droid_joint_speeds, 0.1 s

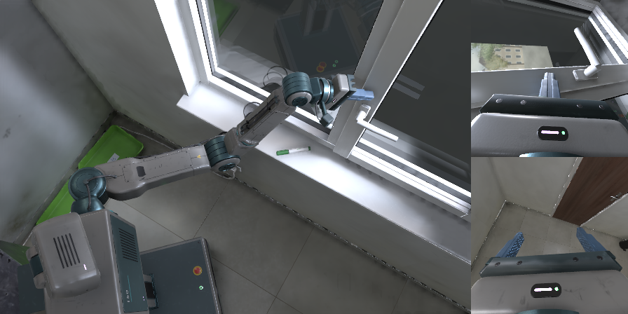R joints 37 118 122 85 -91 -137, 383 -564 552, 53 -54 -66, -47 -83 30, 110. L joints 78 4 67 14 -76 83, 892 248 543, 93 -16 -35, -34 6 -94, 0. Torso joints 880. Camera 482 -186 1546, 2 33 -94, 97 -24 -6

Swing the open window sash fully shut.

[0.02, -0.01, 0.00, 0.00, -0.02, -0.01, 0.00, -0.16, -0.11, 0.46, -0.16, -0.24, 0.16, 1.00, 0.000]
